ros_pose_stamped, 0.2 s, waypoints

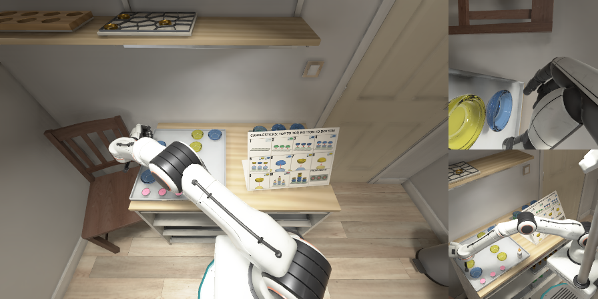R 696 543 74, 53 -50 -68, 68 73 -1, 65, tips 21 7 177, 21 126 178, 9 62 106, -15 57 94, -30 55 85. Base. Head 0 50. Camera 19 160 828, 64 0 -77, 0 -100 0
pose: {position: {x: 0.6960, y: 0.5431, z: 0.0736}, orientation: {x: 0.334, y: 0.855, z: -0.148, w: 0.370}}
gripper: {position: 0.0653}
thumb: {thumb_x: 0.0213, thumb_y: 0.0071, thumb_z: 0.1767}
index: {index_x: 0.0213, index_y: 0.1259, index_z: 0.1780}
middle: {middle_x: 0.0088, middle_y: 0.0617, middle_z: 0.1057}
ring: {ring_x: -0.0145, ring_y: 0.0571, ring_z: 0.0940}
little: {little_x: -0.0301, little_y: 0.0553, little_z: 0.0851}
base: {forward: 0.0000, left: 0.0000, turn_left: 0.000}
head: {pan: -0.001, tilt: 0.881}

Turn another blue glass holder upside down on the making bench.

pose: {position: {x: 0.6960, y: 0.5444, z: 0.0667}, orientation: {x: 0.332, y: 0.855, z: -0.145, w: 0.370}}
thumb: {thumb_x: 0.0213, thumb_y: 0.0069, thumb_z: 0.1767}
index: {index_x: 0.0213, index_y: 0.1253, index_z: 0.1780}
middle: {middle_x: 0.0095, middle_y: 0.0616, middle_z: 0.1054}
ring: {ring_x: -0.0147, ring_y: 0.0572, ring_z: 0.0939}
little: {little_x: -0.0298, little_y: 0.0553, little_z: 0.0853}
base: {forward: 0.0001, left: 0.0000, turn_left: 0.000}
